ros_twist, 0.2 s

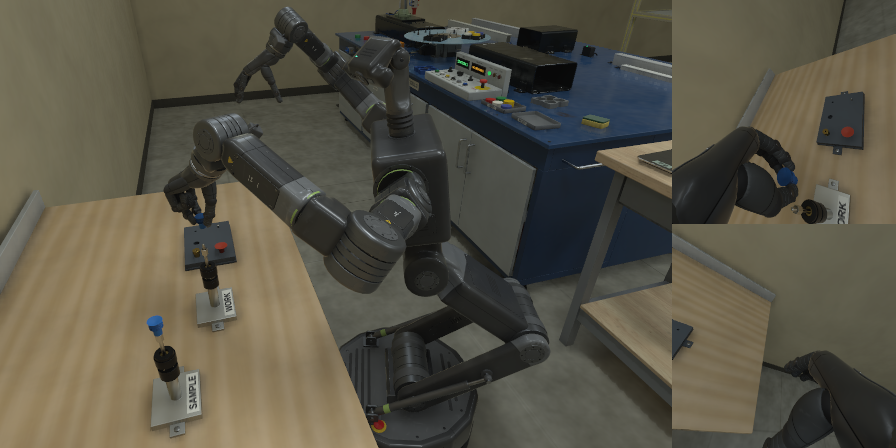R 451 -222 1153, 0 0 -100, 100 0 0, 96, tips 15 -12 123, 21 106 124, 4 106 125, -13 107 122, -28 104 102. L 465 318 1068, 1 -1 -100, -89 46 -1, 14, tips 15 -32 125, 24 -60 125, 7 -61 125, -10 -43 56, -22 -42 51. Camera 147 1084 1525, 6 -85 -52, -100 -6 -1

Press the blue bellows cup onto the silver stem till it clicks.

right_twist: {linear: {x: -0.001, y: 0.002, z: 0.001}, angular: {x: 0.00, y: 0.00, z: 0.00}}
right_gripper: {position: 0.096}
right_thumb: {thumb_x: 0.000, thumb_y: 0.000, thumb_z: 0.000}
right_index: {index_x: 0.000, index_y: 0.000, index_z: 0.000}
right_middle: {middle_x: 0.000, middle_y: 0.000, middle_z: 0.000}
right_ring: {ring_x: 0.000, ring_y: 0.000, ring_z: 0.000}
right_little: {little_x: 0.000, little_y: 0.000, little_z: 0.000}
left_twist: {linear: {x: -0.032, y: 0.111, z: -0.035}, angular: {x: 0.00, y: 0.00, z: 0.00}}
left_gripper: {position: 0.000}
left_thumb: {thumb_x: 0.000, thumb_y: 0.000, thumb_z: 0.000}
left_index: {index_x: 0.000, index_y: 0.000, index_z: 0.000}
left_middle: {middle_x: 0.000, middle_y: 0.000, middle_z: 0.000}
left_ring: {ring_x: 0.000, ring_y: 0.000, ring_z: 0.000}
left_little: {little_x: 0.000, little_y: 0.000, little_z: 0.000}
